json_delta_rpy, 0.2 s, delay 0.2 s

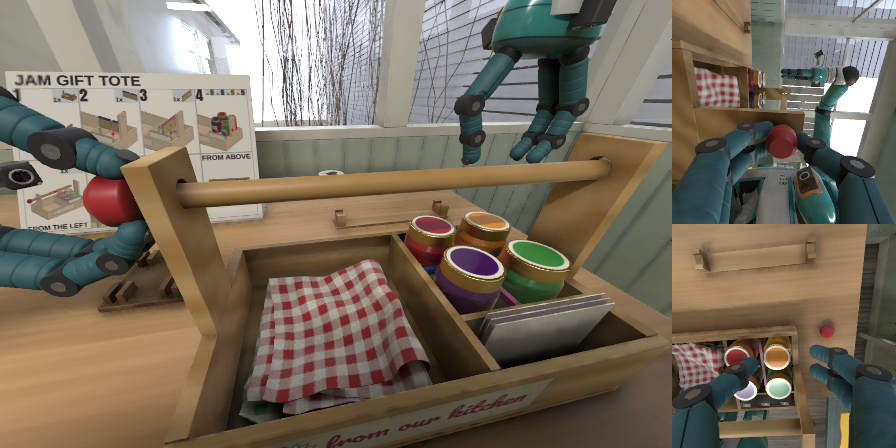R 428 -250 174, 0 0 -100, -1 -100 0, 55, tips 0 -37 145, 12 36 146, -12 36 146. L 340 88 176, 0 -100 -1, 0 -1 100, 20, tips 0 18 145, 12 -19 146, -12 -18 146. Base. Head -10 30. Camera 197 -16 228, 85 -15 -50, -17 -99 0

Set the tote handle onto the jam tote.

{"left": {"position": {"x": 0.2, "y": -4.5, "z": 0.0}, "grip": 0.04}}
